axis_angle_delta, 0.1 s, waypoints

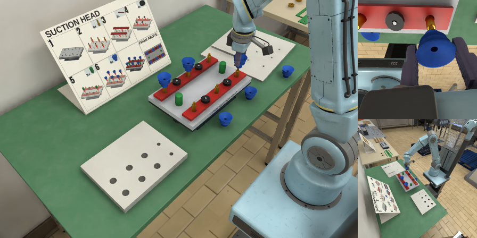R 437 -151 167, -1 0 -100, 24 -97 0, 42. Base. Camera 31 583 769, 46 -50 -73, -74 -67 0

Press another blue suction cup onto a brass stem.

position: 0.1 0.0 -1.2; rotation: 0.65 -0.76 -0.01 0.5; gripper: 3.3
base: 0.0 0.0 0.0
